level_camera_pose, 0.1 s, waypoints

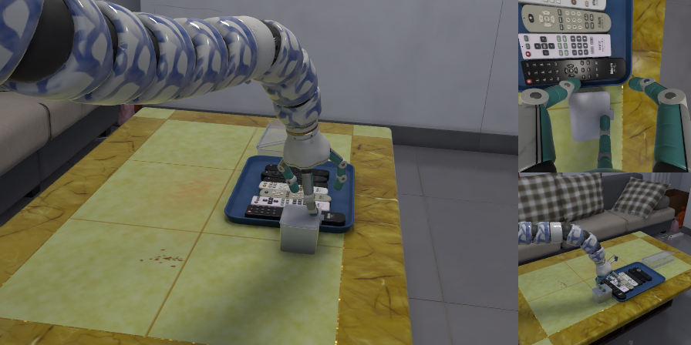R 129 505 1188, 23 93 28, 78 -1 -63, 78, tips 0 -48 146, 41 24 147, -39 23 146. Camera 594, 1 36 93, 100 -4 0
R532626547523593528578499437078t500500500i500500500m500500500

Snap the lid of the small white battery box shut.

R532622547523593529578500438080i499500499m497501501
